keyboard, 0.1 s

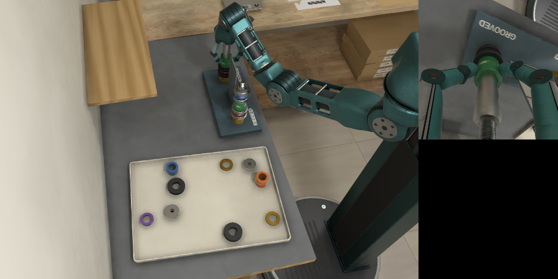R 77 987 1027, 0 100 1, 7 1 -100, 35, tips 0 -26 152, 22 13 152, -22 13 152. Base. Camera 1124, 1 83 56, 100 -2 0

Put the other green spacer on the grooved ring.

> a1 r5 w1 thumb 0 -2 0 index 2 1 0 middle -2 1 0
